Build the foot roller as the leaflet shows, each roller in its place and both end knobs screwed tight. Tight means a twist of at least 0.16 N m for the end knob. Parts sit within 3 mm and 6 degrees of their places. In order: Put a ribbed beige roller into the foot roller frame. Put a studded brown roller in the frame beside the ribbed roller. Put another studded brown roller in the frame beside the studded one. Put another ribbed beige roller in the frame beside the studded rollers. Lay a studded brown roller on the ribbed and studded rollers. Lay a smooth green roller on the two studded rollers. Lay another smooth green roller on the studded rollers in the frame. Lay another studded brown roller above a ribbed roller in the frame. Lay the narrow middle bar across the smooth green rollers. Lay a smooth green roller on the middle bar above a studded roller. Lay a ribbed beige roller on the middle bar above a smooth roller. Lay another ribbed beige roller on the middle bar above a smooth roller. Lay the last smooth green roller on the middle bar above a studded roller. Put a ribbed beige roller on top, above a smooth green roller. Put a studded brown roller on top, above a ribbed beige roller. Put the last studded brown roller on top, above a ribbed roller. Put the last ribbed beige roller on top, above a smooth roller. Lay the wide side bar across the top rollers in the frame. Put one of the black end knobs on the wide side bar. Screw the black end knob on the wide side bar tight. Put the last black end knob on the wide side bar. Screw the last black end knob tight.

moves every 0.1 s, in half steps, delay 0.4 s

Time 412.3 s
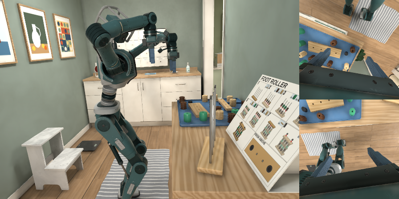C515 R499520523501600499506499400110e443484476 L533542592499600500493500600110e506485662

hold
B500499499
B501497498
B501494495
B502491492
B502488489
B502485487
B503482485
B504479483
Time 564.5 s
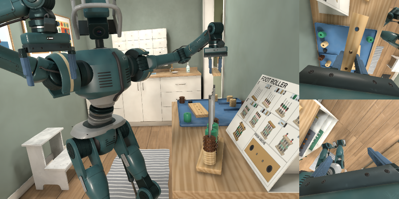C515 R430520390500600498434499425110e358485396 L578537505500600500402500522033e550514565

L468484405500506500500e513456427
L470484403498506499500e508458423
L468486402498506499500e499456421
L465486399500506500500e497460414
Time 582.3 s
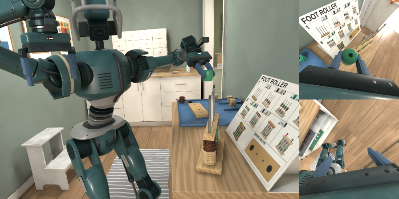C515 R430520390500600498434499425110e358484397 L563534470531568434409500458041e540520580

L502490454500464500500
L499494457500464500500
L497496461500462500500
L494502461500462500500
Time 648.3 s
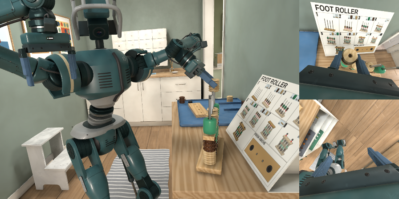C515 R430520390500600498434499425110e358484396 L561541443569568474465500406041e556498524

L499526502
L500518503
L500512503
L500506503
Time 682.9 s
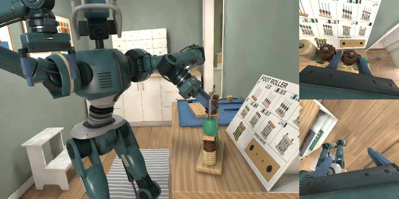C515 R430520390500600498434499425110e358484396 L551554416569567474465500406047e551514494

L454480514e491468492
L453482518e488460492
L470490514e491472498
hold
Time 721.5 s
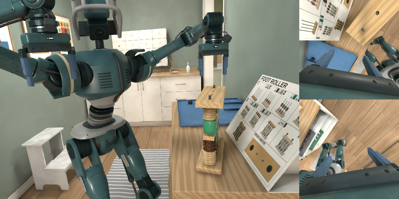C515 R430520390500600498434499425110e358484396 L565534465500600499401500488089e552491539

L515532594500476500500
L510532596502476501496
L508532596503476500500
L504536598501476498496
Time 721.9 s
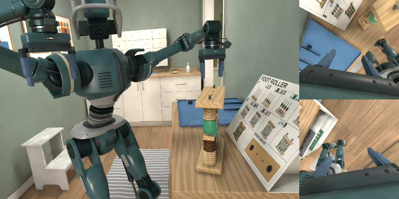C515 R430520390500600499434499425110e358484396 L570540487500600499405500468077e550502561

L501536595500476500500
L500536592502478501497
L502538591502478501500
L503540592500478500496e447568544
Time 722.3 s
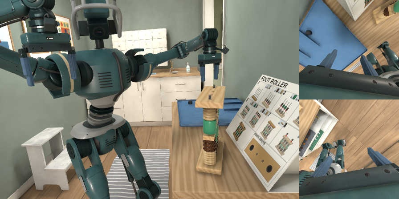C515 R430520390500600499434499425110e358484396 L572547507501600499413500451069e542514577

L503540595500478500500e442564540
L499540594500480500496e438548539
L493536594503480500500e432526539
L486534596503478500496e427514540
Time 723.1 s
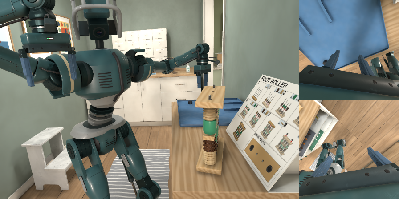C515 R430520390500600498434499425110e358484396 L572563547500600499432500426054e518535596

L486532591501480498500e438470518
L485536592501480498500
L483546588500480500500
L483552585500480500500
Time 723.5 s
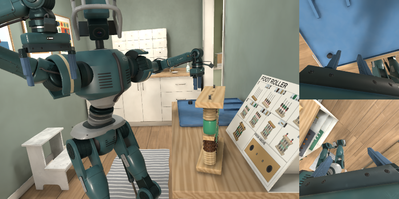C515 R430520390500600498434499425110e358484396 L569570567500600499444499417046e502530603

L484556571500484500500e466512503
L487552549500488500500e479514500
L491542526e487512500
L495532512
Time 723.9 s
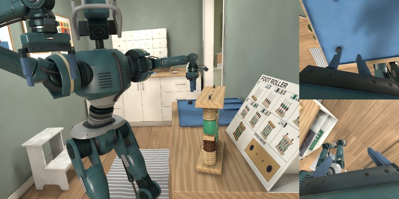C515 R430520390500600498434499425110e358484396 L565579586500600499457499410046e491529605

L499518502
L500506500
hold
hold
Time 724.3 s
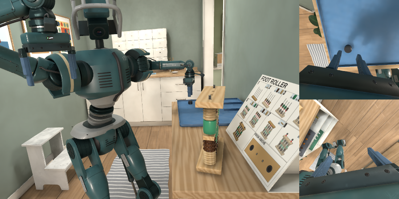C515 R430520390500600498434499425110e358484396 L563588595500600499464499407046e488531605

L500508500503498500503
L503516500
L503522500500500500495
L503526500
L503530500
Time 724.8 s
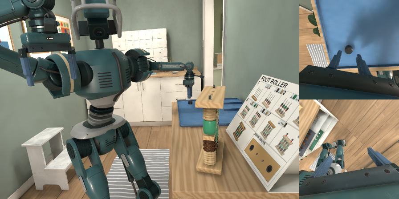C515 R430520390500600498434499425110e358484396 L563590595501600499464499407046e488531605

L503530500
L502526501e504510498
L500520503e501510498
L499512502e500506500
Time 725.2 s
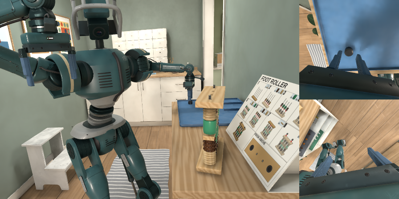C515 R430520390500600498434499425110e358484396 L563594595501600500464500407044e489532605

L497508500e500502500
Le500502500
L500500500
hold
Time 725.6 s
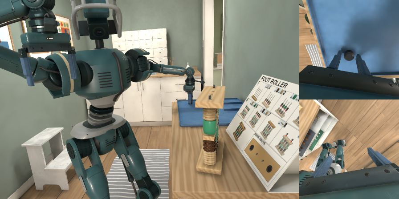C515 R430520390500600498434499425110e358484396 L564600596501600500464500407044e489533605

hold
L500500500500500500460
L500500500500500500460
L500500500500500500460
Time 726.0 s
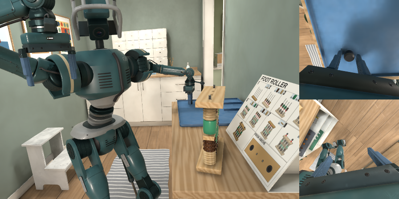C515 R430520390500600498434499425110e358484396 L563601596501600500464500407044e489533605

L500500500500500500467
hold
hold
hold
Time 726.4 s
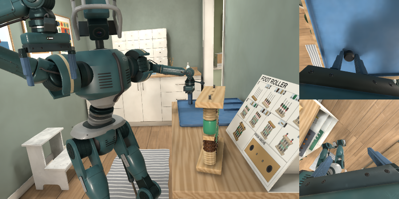C515 R430520390500600498434499425110e358484396 L563601596501600500464500407030e489533605

hold
L501486498
L500468497
L499450489500496500500
L501436480500492500500e502488501
L508426462500488500500e514492499
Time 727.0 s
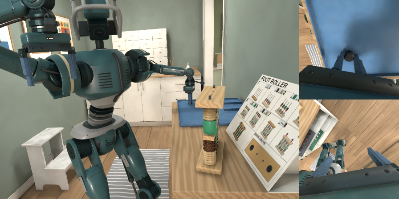C515 R430520390500600498434499425110e358484396 L564600596501600500464500407029e489533605

L514420446500484500500e525492498
L519424432502478501500e539488497
L519432422500474503500e546492495
L522438419499474502500e555488491
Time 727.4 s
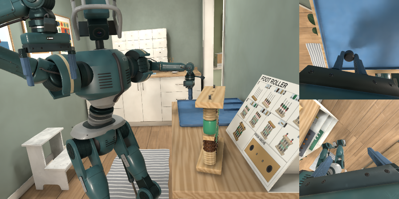C515 R430520390500600498434499425110e358484396 L564589593501600500468500405029e489531605

L520444418498474499500e553472490
L519450416500472500500
L517450415500472500500
L516456414499472502500
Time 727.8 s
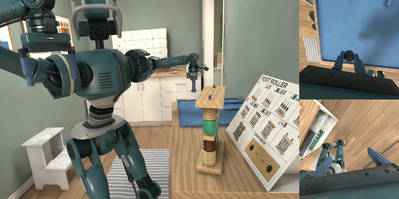C515 R430520390500600498434499425110e358484396 L568572576501600500486500401029e499528604

L510458414499472502500
L507454411500472500500
L507450411500472500500
L507450409500472500500
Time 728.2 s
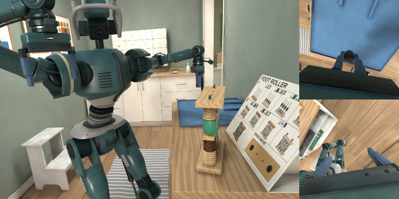C515 R430520390500600498434499425110e358484396 L571562558501600500506500400029e511524600

L506454410500472500500
L504454409498472499500
L503454408498472499500
L498456407500472500500
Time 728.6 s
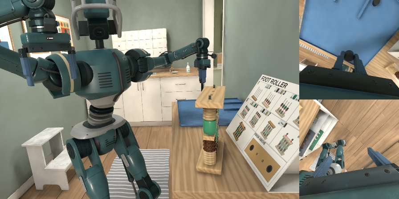C515 R430520390500600498434499425110e358484396 L573553542500600500523500403029e522523595

Re500502500 L494460408499474502500e557476433
L493464410499474502500e547466435
L491466408500474500500e543462431
L488470403500472500500
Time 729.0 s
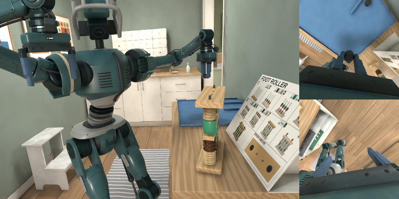C515 R430520390500600498434499425110e358484396 L573542521501600501545500411029e541520580

L488470400500474500500
L488472400498474499500e526450423
L489476402498474499500e515438426
L485480406498474499500e507436430
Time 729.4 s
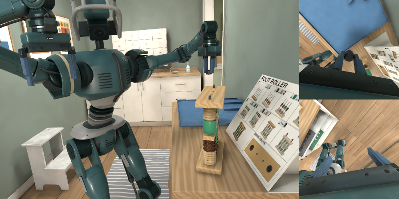C515 R430520390500600498434499425110e358485397 L570535501500600501561500421029e550513565

L480484407499474502500e504444427
L477486404500474500500e504456422
L473486399498474499500e497456414
L473490399498476499500e490456416
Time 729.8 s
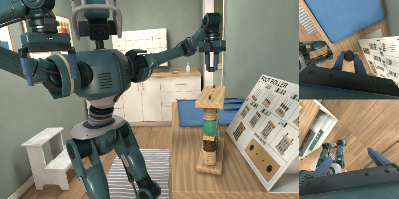C515 R430520390500600498434499425110e358484396 L567530480500600501575500434029e554501549

L477496407497478500500e488466419
L484502420499482502500
L488508434500486500500
L492512454498490499500
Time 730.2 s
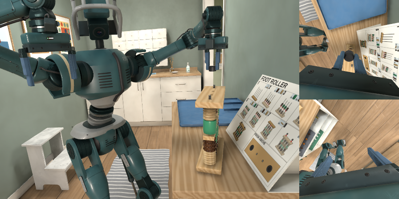C515 R430520390500600498434499425110e358484396 L562527460500600501586500449029e553492531

L495514472
L499512486
L501508493500500500500
hold
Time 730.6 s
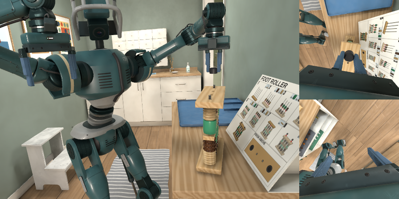C515 R430520390500600498434499425110e358484396 L559528446500600501591500458029e551489518

hold
hold
L502506501
L503512500
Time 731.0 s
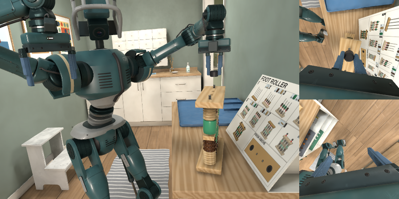C515 R430520390500600498434499425110e358484396 L559530444500600500591500459029e551490516

L503518500
L502522501
L500522500
L501520498
L501516498
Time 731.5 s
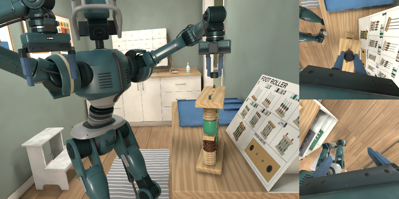C515 R430520390500600498434499425110e358484396 L559532444500600500591500459029e552491517

L501512498
L500506500
hold
hold
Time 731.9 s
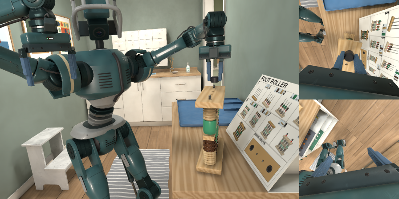C515 R430520390500600498434499425110e358484396 L559536444500600500591500459029e553492517

hold
L498500499
L497502497
L496504499
hold
L500502500
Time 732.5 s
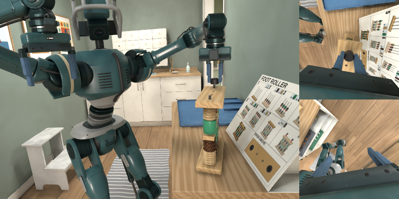C515 R430520390500600498434499425110e358484396 L559537443500600500591500459029e553493517

hold
hold
hold
hold
L499500502
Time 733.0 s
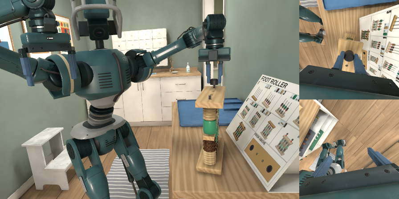C515 R430520390500600498434499425110e358484396 L559538443500600500591500459029e553493517

L499502502
hold
L502502501
hold
L500502500
L500504500
hold
L500504500
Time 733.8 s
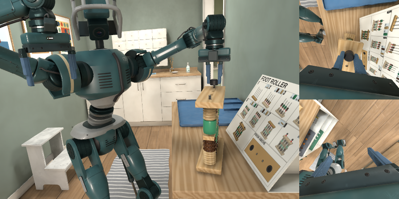C515 R430520390500600498434499425110e358484396 L559539443500600500591500459029e553493517

hold
L498502499
L498502499
L498504499
L498504499
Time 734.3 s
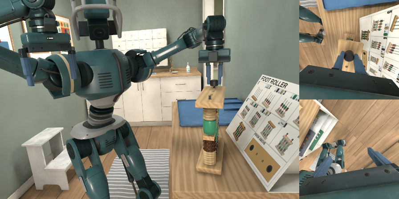C515 R430520390500600498434499425110e358484396 L559539444500600500591500459029e553494517

hold
L500500500500500500500
L498500499
hold
hold
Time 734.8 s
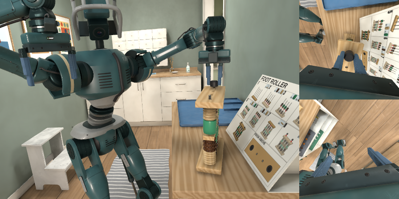C515 R430520390500600498434499425110e358484396 L559540444500600501591500459029e553494517

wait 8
L500500500
hold
hold
hold
hold
hold
hold
hold
L500502500500510500500
L500502500500528500500
L500504500500552500500
L500504500500572500500
L500504500500584500500
L500504500500592500500
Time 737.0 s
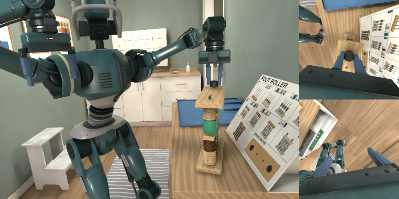C515 R430520390500600498434499425110e358484396 L559540444500600500589500455029e554494517

L500504500500596500500
L500504500500598500500
L500504500500596500500
L500504500500596500500
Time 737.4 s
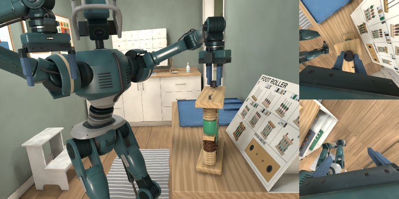C515 R430520390500600498434499425110e358484396 L559540444501600500561500421029e554496517

L500502500500598500500
L500502500500598500500
L500504500500598500500
L500504500500598500500
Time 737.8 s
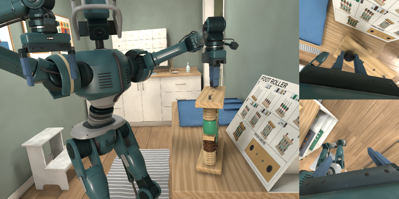C515 R430520390500600498434499425110e358484396 L560540443501600500497500400029e555499517

L500504500500598500500
L500502500500596500500
L500502500500598500500
L500504500500598500500
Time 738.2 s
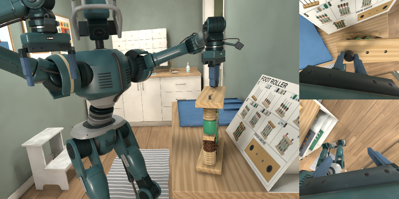C515 R430520390500600498434499425110e358484396 L560540443500600499427500432029e556502516

L500504500500596500500
L500504500500596500500
L502502501500596500500
L502504501500598500500
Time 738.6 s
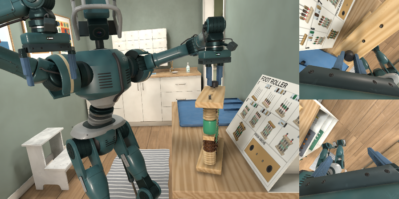C515 R430520390500600498434499425110e358484396 L559540442500600499400500496029e557504516

L502504501500596500500
L500502500500596500500
L500504500500596500500
L500504500500596500500
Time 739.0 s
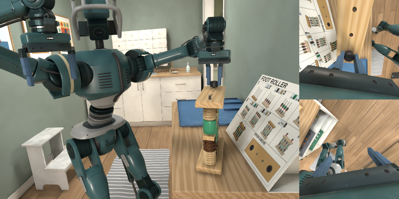C515 R430520390500600498434499425110e358484396 L559540442499600499421500561029e557506515

L502502501500596500500
L503502500500598500500
L503504500500590500500
L501504498500576500500
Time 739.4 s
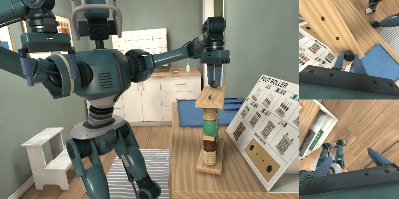C515 R430520390500600498434499425110e358484396 L558540442499600500478500597029e557508515

L501504498500556500500
L501504498500528500500
hold
hold
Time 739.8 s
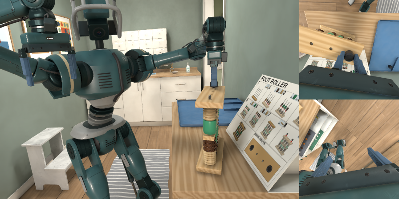C515 R430520390500600498434499425110e358484396 L558540443499600500536500593029e557509514

L501504498500500500506
hold
hold
hold
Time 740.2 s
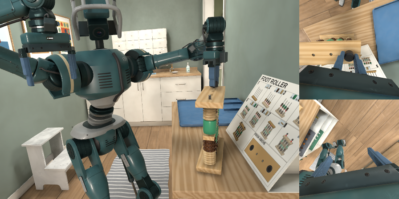C515 R430520390500600498434499425110e358484396 L558540443500600501559500581029e557509514

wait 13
L500500500500500500516
hold
hold
L500500500
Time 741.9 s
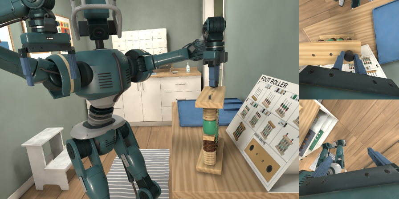C515 R430520390500600498434499425110e358484396 L558540443500600501559500581029e557509514

hold
hold
hold
hold
hold
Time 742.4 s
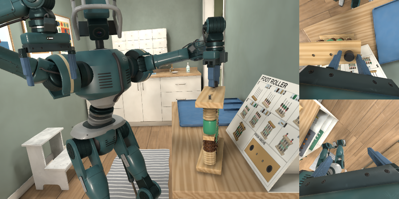C515 R430520390500600498434499425110e358484396 L558540443500600501559500581045e557509514

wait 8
L500500500500490500500
L500500500500466500500
L500500500500446500500
L500500500500438500500
L500500500500436500500
L500500500500436500500
L500500500500436500500
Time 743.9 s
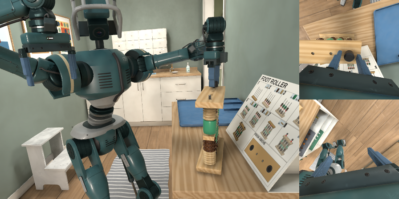C515 R430520390500600498434499425110e358484396 L558540443499600501546500589045e557509514

L500500500500436500500
L500498500500434500500
L500498500500436500500
L500500500500438500500
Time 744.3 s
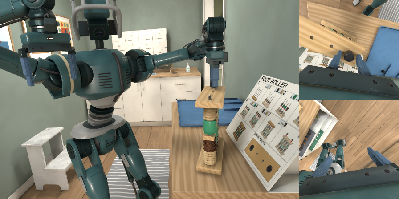C515 R430520390500600498434499425110e358484396 L558540442499600500507500600045e557509514

L500502500499438502500
L500500500499436502500
L500500500500434500500
L500500500500436500500
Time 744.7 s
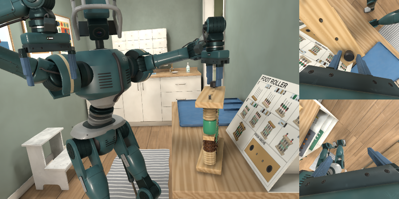C515 R430520390500600498434499425110e358484396 L558540442499600500461499592045e557508514

L498500499500436500500
L500500500500436500500
L500500500500436500500
L500500500500436500500
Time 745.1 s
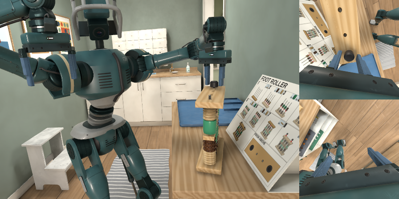C515 R430520390500600498434499425110e358484396 L559540442499600499420500561045e557508515

L498500499500436500500
L498500499500436500500
L500500500500436500500
L500500500500436500500
